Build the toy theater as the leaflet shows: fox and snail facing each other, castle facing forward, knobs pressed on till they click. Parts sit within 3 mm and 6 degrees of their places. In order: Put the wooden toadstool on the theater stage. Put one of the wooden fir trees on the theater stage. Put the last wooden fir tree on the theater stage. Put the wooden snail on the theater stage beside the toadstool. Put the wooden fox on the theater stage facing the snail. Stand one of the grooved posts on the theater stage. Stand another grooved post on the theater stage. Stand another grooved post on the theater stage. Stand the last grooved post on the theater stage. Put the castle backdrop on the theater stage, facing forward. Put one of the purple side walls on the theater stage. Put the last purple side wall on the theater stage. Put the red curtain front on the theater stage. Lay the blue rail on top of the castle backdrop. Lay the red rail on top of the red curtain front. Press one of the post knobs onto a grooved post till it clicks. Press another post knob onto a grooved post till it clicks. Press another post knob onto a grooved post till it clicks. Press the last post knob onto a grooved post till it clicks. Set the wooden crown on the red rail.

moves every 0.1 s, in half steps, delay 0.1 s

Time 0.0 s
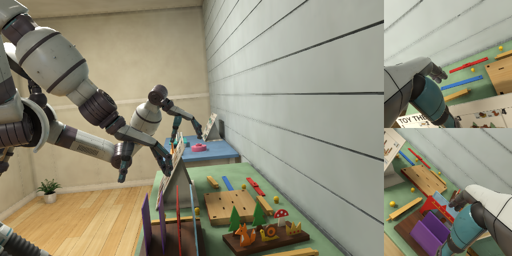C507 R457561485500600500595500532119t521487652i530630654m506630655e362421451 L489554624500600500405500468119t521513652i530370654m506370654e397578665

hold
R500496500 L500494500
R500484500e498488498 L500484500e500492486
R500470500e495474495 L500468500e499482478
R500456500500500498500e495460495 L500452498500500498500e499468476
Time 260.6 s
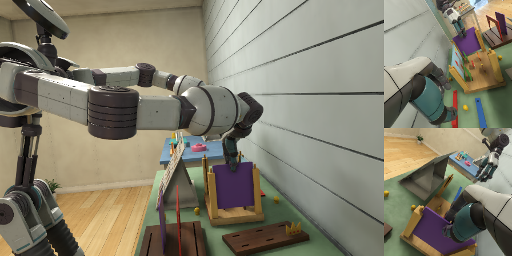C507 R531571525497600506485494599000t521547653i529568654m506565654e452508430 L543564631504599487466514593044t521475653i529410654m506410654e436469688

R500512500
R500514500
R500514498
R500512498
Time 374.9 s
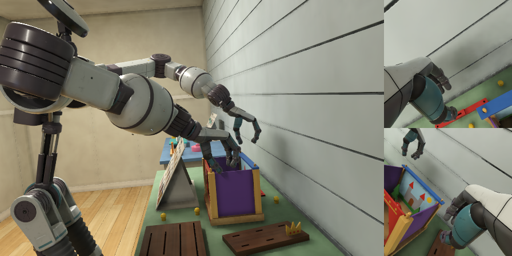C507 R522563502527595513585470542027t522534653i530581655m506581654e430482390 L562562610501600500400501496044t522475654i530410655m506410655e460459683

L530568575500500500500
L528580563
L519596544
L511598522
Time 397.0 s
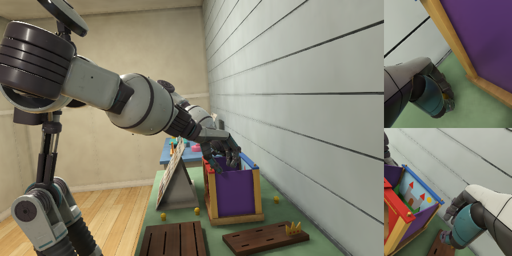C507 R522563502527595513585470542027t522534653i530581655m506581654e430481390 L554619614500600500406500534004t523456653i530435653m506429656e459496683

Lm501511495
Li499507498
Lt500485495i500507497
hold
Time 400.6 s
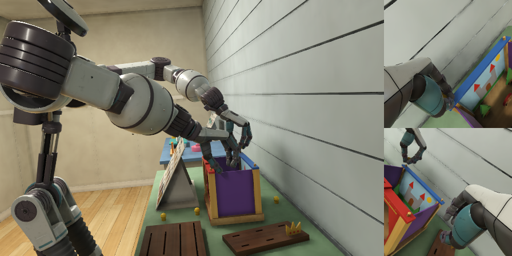C507 R522563502527595513585470542027t522534653i530581655m506581654e430481390 L549564590500600500406500533000t522453651i530441652m505427656e460463683

L500506504498502494500
L500506504498502494500
L500508504498500494500
L500508504498500494500
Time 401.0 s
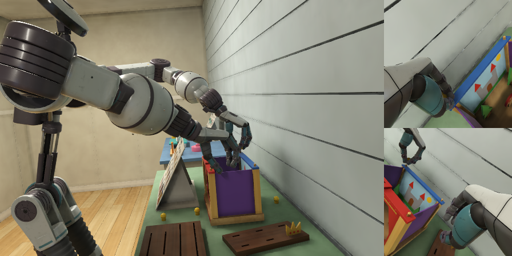C507 R522563502527595513585470542027t522534653i530581655m506581654e430481390 L549565591504600499406504534000t522453651i530441652m505427656e459465685

L502506502498500494500
L502502500
hold
Li500499501m502518491
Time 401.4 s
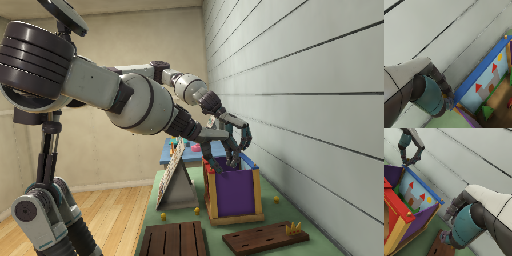C507 R522563502527595513585470542027t522534653i530581655m506581654e430481390 L549566591507600498406507533000t522453651i530441652m505427656e457467687

hold
hold
L500496500500496500500
L500492500500490500500
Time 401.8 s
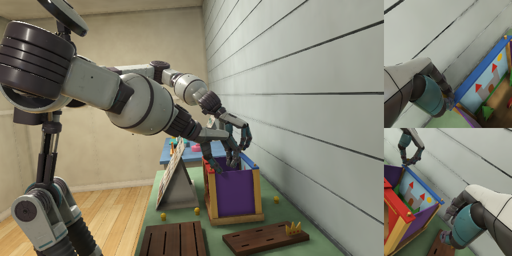C507 R522563502527595513585470542027t522534653i530581655m506581654e430481390 L549566591507600498406507533000t522453651i530441652m506427656e457467687

L500488500500482500500
L500488500500478500500e506496494
L502490500500472500500
L502492500502468500500
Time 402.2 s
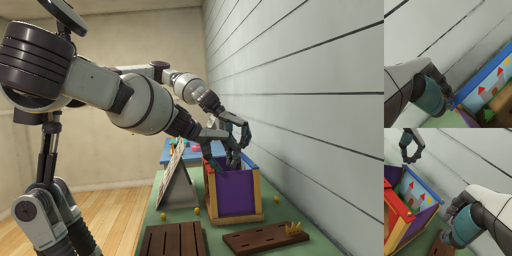C507 R522564502527595513585470542027t522534653i530581655m506581654e430481390 L549563591507600498403507521000t522453651i530441652m506427656e458468686

L500498498502464500500
L500500498502462498500
L502502500502462498500
L504500500502462498500
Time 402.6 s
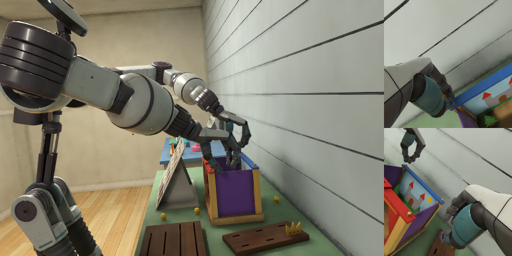C507 R522564502527595513585470542027t522534653i530581655m506581654e430481390 L549563591508600500400508496000t522453651i530441652m506427656e461469683

L502502498504460500500
L502502496504460500500
L502500496504462498500e531500459
L504500498502462498500
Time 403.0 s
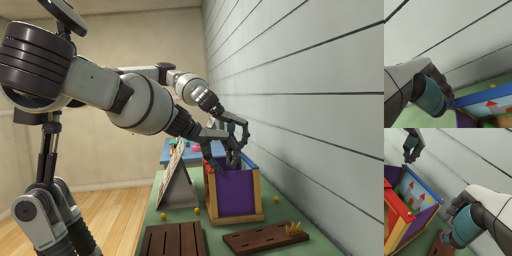C507 R522564502527595513585470542027t522534653i530581655m506581654e430481390 L550563591508600503405509469000t522453651i530441652m506427656e466471677

L502500498502462500500
L502502498502462500500
L502502498504462500500
L502500498504460500500
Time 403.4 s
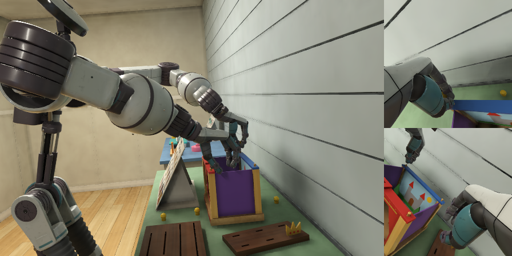C507 R522564502527595513585470542027t522534653i530581655m506581654e430481390 L550563591508600506416510446000t522453651i530441652m506427656e471472670

L504500498504460500500
L504500498502460498500
L502502498502462500500
L502500498502462500500
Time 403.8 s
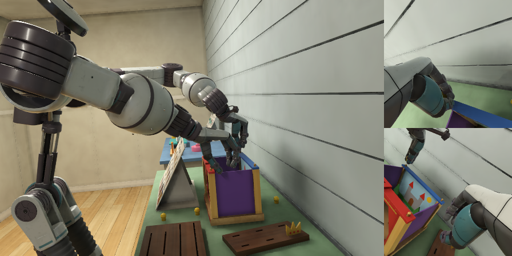C507 R522564502527595513585470542027t522534653i530581655m506581654e430481390 L551563591507599509435511425000t522453651i530441652m506427656e476474662

L502500498504462500500
L502500498502462500500e523508457
L502502500502462500500e523494455
L502500500502462500500e523482451
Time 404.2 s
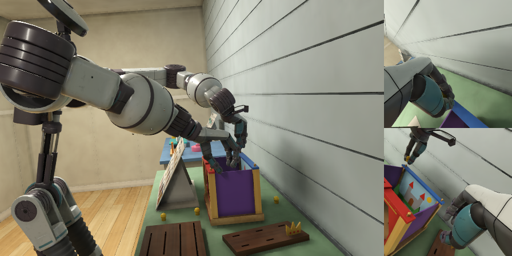C507 R522564502527595513585470542027t522534653i530581655m506581654e430481390 L551563591504599511457512411000t522453651i530441652m506427656e480477654

L504498500502462498500e521474449
L504498498502462500500e519474450
L502502498502466500500e517476452
L504500500502468500500e515476454
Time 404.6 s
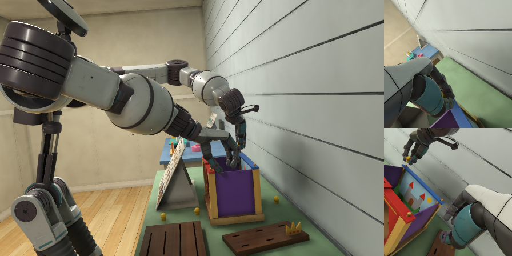C507 R522564502527595513585470542027t522534653i530581655m506581654e430481390 L551563590502599513482513402000t522453651i530441652m506427656e484473645

L504498500502472500500e511474458
L502500500502474500500e511476462
L502498500502478500500
L500500500500482500500
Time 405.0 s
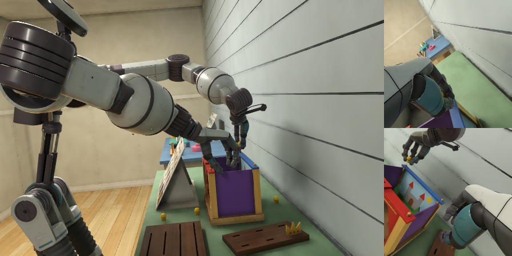C507 R522564502527595513585470542027t522534653i530581655m506581654e430481390 L552563591500599514501514401000t522453651i530441652m506427656e487468637

L500498500500490500500
L500498500
hold
hold
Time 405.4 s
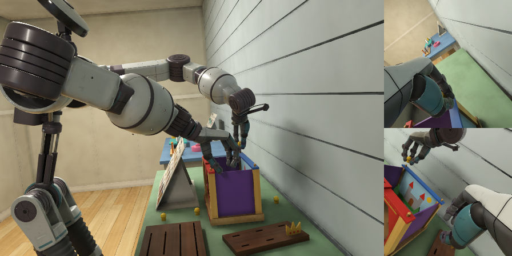C507 R522563502527595513585470542027t522534653i530581655m506581654e430482390 L552563590499599514507514401000t522453651i530441652m506427656e487468635

hold
L500504500500500504500
L502506502498500506500
L502508502498500508500
L500506502498500508500
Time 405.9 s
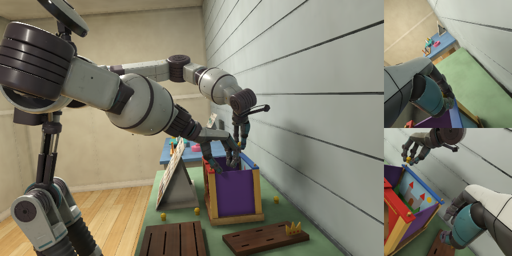C507 R522564502527595513585470542027t522534653i530581655m506581654e430482390 L552564591496599513507514401000t522453651i530441652m506427656e488469634

L500508500500500508500
L500506502500500506500
L500506500500500506500
L500506500498500506500
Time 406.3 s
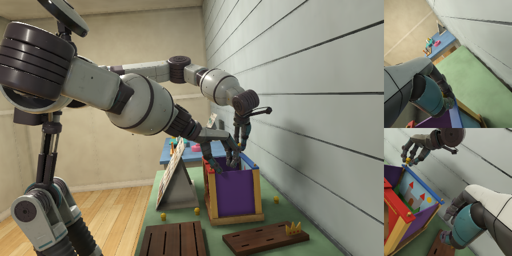C507 R522564502527595513585470542027t522534653i530581655m506581654e430482390 L552565591491599513506514401000t522453651i530441652m506427656e488470633

hold
L500502502500500502500
hold
hold
hold
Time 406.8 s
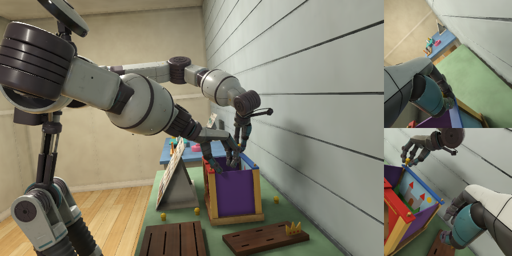C507 R522563502527595513585470542027t522534653i530581655m506581654e430482390 L551566591489599513506514401000t522453651i530441652m506427656e488471632

hold
L500502498
hold
L498502498
L498502498t498485495i500498501m501519490
hold
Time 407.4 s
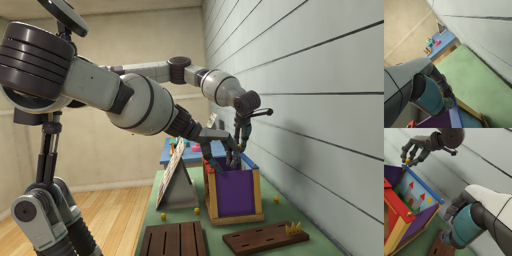C507 R522564502527595513585470542027t522534653i530581655m506581654e430482390 L551566591489599513506514401000t522453651i530441652m506427656e488471632

L500502500
L500502502
L500504502t497492497i500496501m501515493
L500504500
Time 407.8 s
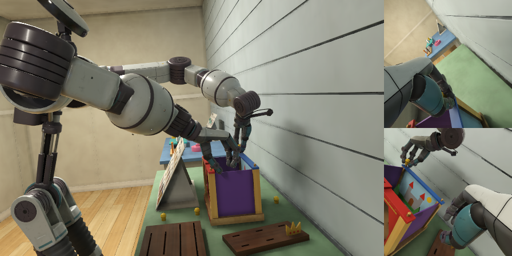C507 R522563502527595513585470542027t522534653i530581655m506581654e430482390 L551566590489599513506514401000t522453652i530441652m505427656e488471632

L500504500m501516492
L500504500m502517491
L500506500
hold
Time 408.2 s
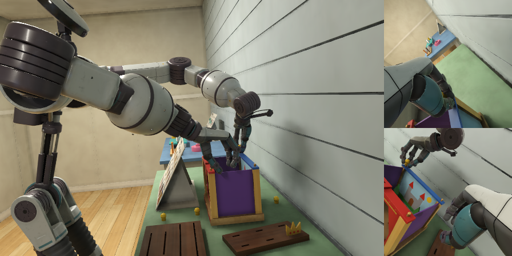C507 R522563502527595513585470542027t522534653i530581655m506581654e430482390 L551567591489599513506514401000t522453652i530440652m505427656e488472632

L502504500t497490497m501515493
L500500500t498488496i500497501m501517492
L500500500
Lm501518491
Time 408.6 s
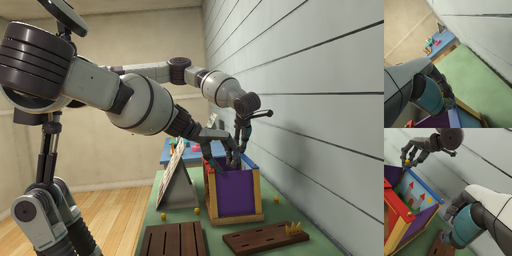C507 R522564502527595513585470542027t522534653i530581655m506581654e430482390 L551567591489599513506514401000t522453652i530441652m506427656e488472632

Lm501517491
Lm501518491
Lm502519490
Lt497492497i500496502m502517492
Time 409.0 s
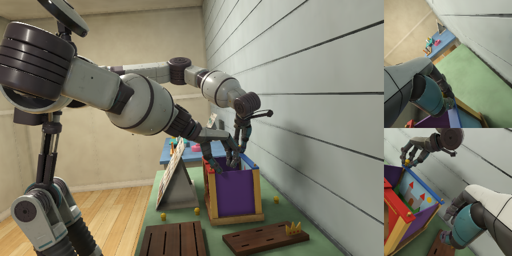C507 R522564502527595513585470542027t522534653i530581655m506581654e430482390 L551567591489599513506514401000t522453652i530440652m505427656e488472632

L500502500e500492496
L500504500m502516492e502486492
Lt497491497i500497501m502517491e502482490
hold
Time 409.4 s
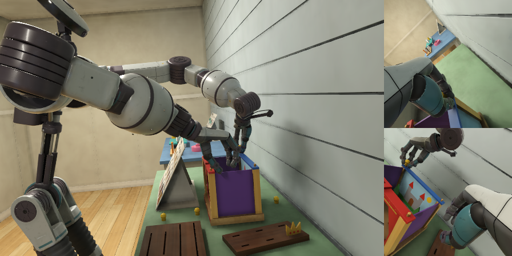C507 R522563502527595513585470542027t522534653i530581655m506581654e430482390 L551568591489599513506513401000t522453652i530440652m504427656e489471631

L500506500t497489496i500499500m502519490
L500508500t497486495i499500500m503520490
Lt497485495i500501500
L500510500m503517491
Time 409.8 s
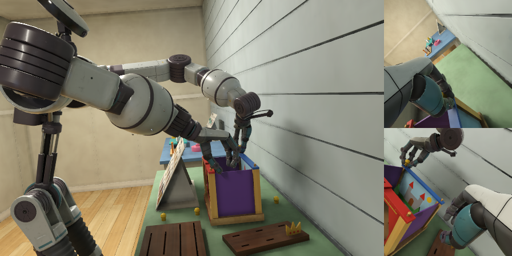C507 R522563502527595513585470542027t522534653i530581655m506581654e430482390 L551568591489599513506513401000t522453651i530440652m504428655e489469631

hold
L502502500500500500500
L500500500
hold
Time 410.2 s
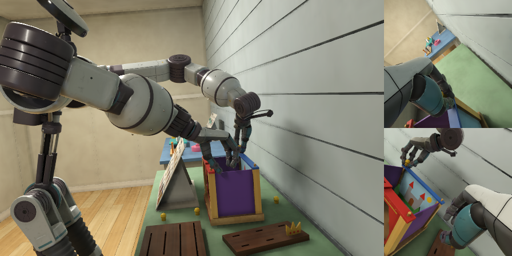C507 R522564502527595513585470542027t522534653i530581655m506581654e430482390 L551568590489599512506513401000t522452652i530440652m506426656e489469631

hold
L500502500t498486495i499499500
hold
hold
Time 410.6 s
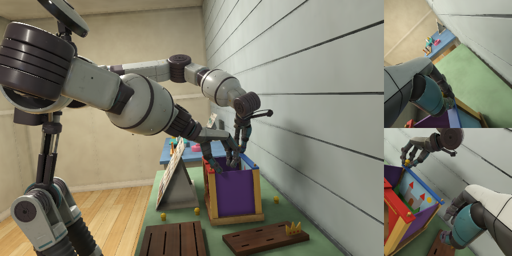C507 R522563502527595513585470542027t522534653i530581655m506581654e430482390 L551567591489599512506513401000t521453652i530440652m506427656e489469631

L498504500
L498506500500500502500
hold
R500502500 L498508500
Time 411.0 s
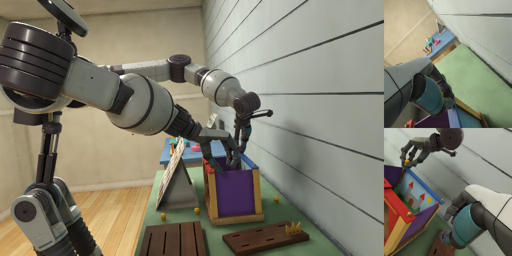C507 R522563502527595513585470542027t522534653i530581655m506581654e430482390 L551568591489599512506513401000t521452652i529440652m505426656e489469631

L498510500
hold
L500512500
L500514502
hold
L500514500
L500516500
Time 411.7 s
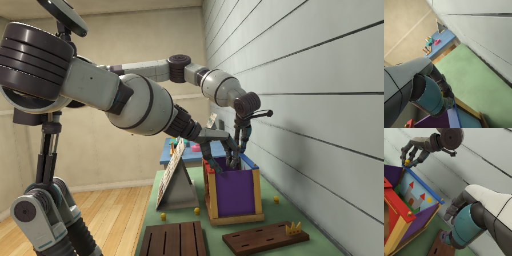C507 R522564502527595513585470542027t522534653i530581655m506581654e430482390 L551568590489599512506513401000t521452651i529439652m505426656e489470631

L500518502
L498520502
Lt503484494i500508496m501515495
L498522502
L500524502
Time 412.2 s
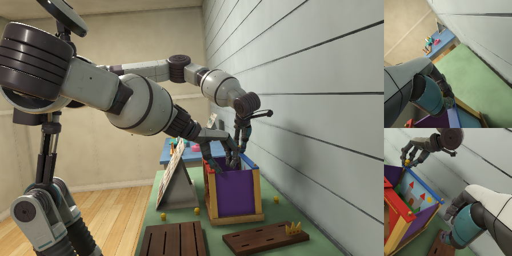C507 R522564502527595513585470542027t522534653i530581655m506581654e430482390 L551568590489599512506513401000t522451651i530440652m505425657e489470631

L500524502
R504502502 L502502502
L502502504
hold
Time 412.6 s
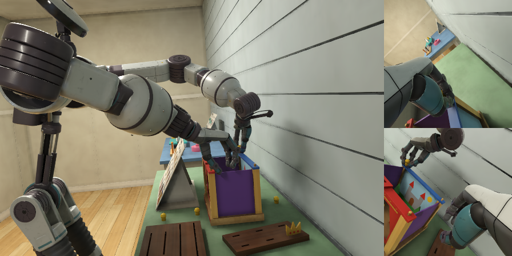C507 R522564502527595513585470542027t522534653i530581655m506581654e430482390 L551568590488599512506513401000t523449650i530442651m505425657e489470630

Lt501486495m502516493
Li499504499m502517493
hold
L500504500
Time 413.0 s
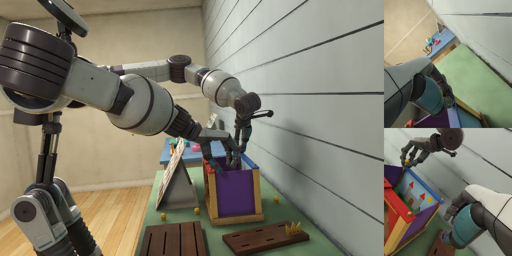C507 R522564502527595513585469542027t522534653i530581655m506581654e430482390 L551568590488599512506513401000t521450651i530444650m505424658e489470630

Lt502490497i500499500m501516493
Lt503489496i500501499
L498504502t502492497m501511495
L498504504t501498499i500501500m501503499
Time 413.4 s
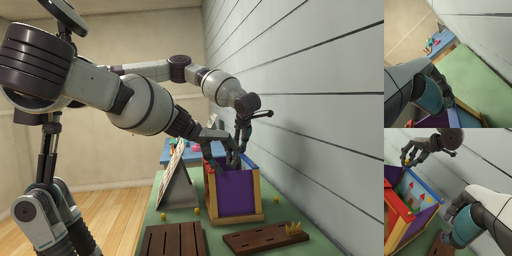C507 R522564502527595513585469542027t522534653i530581655m506581654e430482390 L552568590488599512506513401000t520451651i530443651m504425658e489470630

L498502506t500501500m501499500
R500502500 L498502508i500499500
L498504508t500501500m500499500
L500504508i500498500
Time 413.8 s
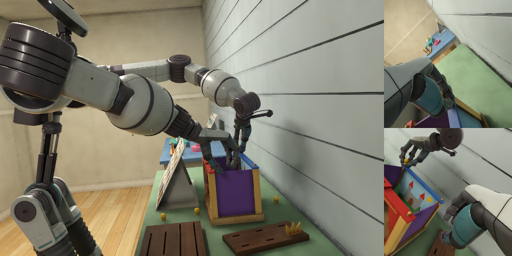C507 R522564502527595513585469542027t522534653i530581655m506581654e430482390 L551568591488599512506513401000t520453651i530443651m505422659e489469631

Lt501502500i500496501m500497499
Lt501503500i500496501m501496499
Lt501503500m501496499
Li500497500
